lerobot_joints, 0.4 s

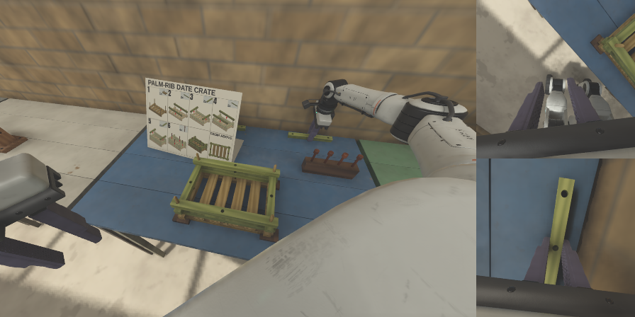R joints 69 63 -79 47 -95 69 -68, 502 -641 816, 12 -10 -99, 78 -61 15, 21. L joints 108 49 -87 128 -70 96 -85, 327 169 1038, 0 0 -100, 26 -97 0, 42. Torso joints 365. Base. Camera 139 -37 1332, 59 -32 -75, -48 -88 0
{"right_j1.pos": 68.6, "right_j2.pos": 63.5, "right_j3.pos": -78.8, "right_j4.pos": 46.8, "right_j5.pos": -94.7, "right_j6.pos": 69.4, "right_j7.pos": -68.3, "right_grip.pos": 17, "left_j1.pos": 108.3, "left_j2.pos": 48.5, "left_j3.pos": -86.7, "left_j4.pos": 127.5, "left_j5.pos": -70.0, "left_j6.pos": 95.7, "left_j7.pos": -84.8, "left_grip.pos": 33, "t1.pos": 364.6, "forward.pos": 0.0, "left.pos": 0.0, "turn_left.pos": 0.0}

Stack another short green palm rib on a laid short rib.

{"right_j1.pos": 70.0, "right_j2.pos": 64.9, "right_j3.pos": -78.6, "right_j4.pos": 48.9, "right_j5.pos": -95.3, "right_j6.pos": 71.1, "right_j7.pos": -67.6, "right_grip.pos": 0, "left_j1.pos": 108.3, "left_j2.pos": 48.6, "left_j3.pos": -86.7, "left_j4.pos": 127.6, "left_j5.pos": -70.0, "left_j6.pos": 95.7, "left_j7.pos": -84.7, "left_grip.pos": 33, "t1.pos": 364.7, "forward.pos": -0.1, "left.pos": 0.0, "turn_left.pos": 0.0}
